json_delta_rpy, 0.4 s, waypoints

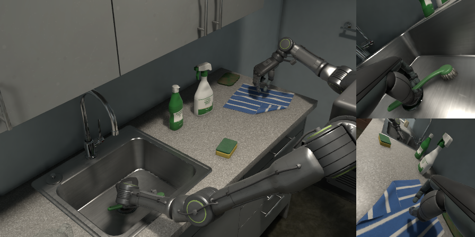R 701 -501 986, 2 1 -100, 56 83 2, 5, tips 18 39 148, 19 72 149, 8 52 89, -12 48 79, -25 47 71. L 791 323 783, 11 -20 -97, -79 58 -21, 13, tips 18 -39 147, 25 -71 149, 5 -69 149, -15 -64 144, -33 -68 130. Camera -124 1068 1963, 56 -62 -55, -75 -66 -2

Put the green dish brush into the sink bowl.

{"right": {"position": {"x": 0.0, "y": 0.0, "z": -0.3}, "thumb": {"thumb_x": 0.1, "thumb_y": 0.2, "thumb_z": 0.0}, "index": {"index_x": -0.4, "index_y": 0.8, "index_z": 0.3}, "middle": {"middle_x": -0.1, "middle_y": -0.3, "middle_z": -0.4}, "ring": {"ring_x": -0.2, "ring_y": -0.3, "ring_z": -0.4}, "little": {"little_x": 0.3, "little_y": 0.0, "little_z": 0.1}}, "left": {"position": {"x": 0.1, "y": -0.7, "z": -6.3}, "rotation": {"roll": 0.2, "pitch": -0.1, "yaw": 0.0}, "grip": 0.00, "thumb": {"thumb_x": 1.3, "thumb_y": -16.4, "thumb_z": -5.1}, "index": {"index_x": -0.5, "index_y": 9.4, "index_z": -3.6}, "middle": {"middle_x": -0.4, "middle_y": 6.5, "middle_z": -3.4}, "ring": {"ring_x": 0.0, "ring_y": 0.3, "ring_z": -0.1}, "little": {"little_x": 0.1, "little_y": 0.0, "little_z": 0.0}}}
